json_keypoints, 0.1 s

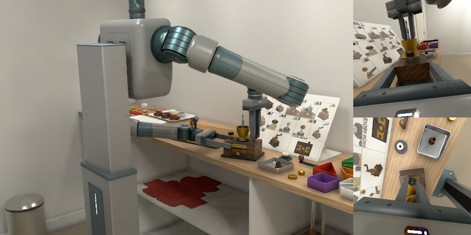R 533 -175 110, 0 0 -100, -99 -13 0, 23. L 492 -78 59, 38 -92 -9, -92 -39 0, 100. Base. Camera -842 -1400 607, 59 78 -22, 79 -61 -3
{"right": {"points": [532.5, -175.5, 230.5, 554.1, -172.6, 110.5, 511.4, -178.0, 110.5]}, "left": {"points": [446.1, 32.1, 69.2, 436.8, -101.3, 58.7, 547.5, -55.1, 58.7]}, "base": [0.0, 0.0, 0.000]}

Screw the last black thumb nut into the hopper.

{"right": {"points": [532.9, -176.1, 229.6, 561.7, -172.4, 109.6, 504.1, -179.3, 109.6]}, "left": {"points": [444.8, 30.5, 68.7, 443.0, -100.9, 58.0, 543.3, -56.6, 57.9]}, "base": [-0.1, 0.0, 0.000]}
